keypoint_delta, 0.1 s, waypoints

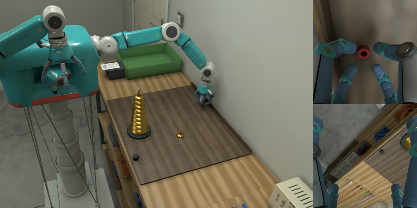R -317 547 895, 0 100 0, 94 0 35, 126, tips 0 -73 123, 72 0 123, 0 72 123, -72 0 123. L 301 960 1326, 0 100 0, -41 0 -91, 35, tips 0 24 123, 24 0 123, 0 -24 123, -24 0 123. Base. Camera 998, 2 60 80, 100 -3 0

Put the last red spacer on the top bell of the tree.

R500499499t500500500m500500500 L499516499500500498504500506t500500500i501500500r500500500 B499500500
